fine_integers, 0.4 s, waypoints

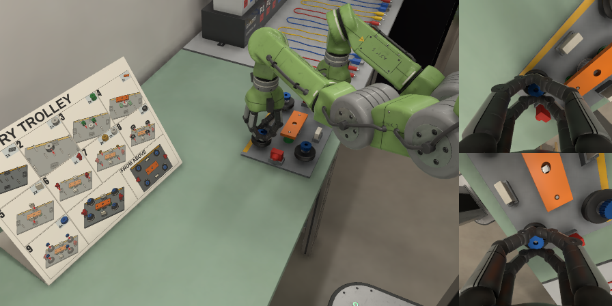R 404 -286 52, 0 0 -100, 90 -43 0, 0, tips 20 -4 146, 18 6 144, -18 4 145, -18 -1 144. L 524 -109 51, 0 0 -100, -76 -65 0, 0, tips 20 1 144, 18 -6 146, -18 -1 145, -18 6 146. Base. Camera 235 685 785, 31 -65 -69, -90 -44 0
40368,-28616,5177,26547,16740,-45,0,1966,-409,14573,1842,641,14409,-1842,445,14535,-1842,-132,14434,52439,-10891,5076,-28524,13109,-4,0,1973,107,14377,1842,-562,14613,-1842,-121,14493,-1842,603,14627,0,0,0

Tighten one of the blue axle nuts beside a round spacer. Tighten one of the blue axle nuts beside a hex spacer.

40372,-28169,5177,23356,21084,-58,1011,1866,-1631,14596,1842,1639,14586,-1842,1602,14602,-1842,-1663,14644,52532,-10918,5107,-30401,7941,-30,955,1873,1674,14692,1842,-1597,14674,-1842,-1622,14653,-1842,1631,14688,-40,3,0
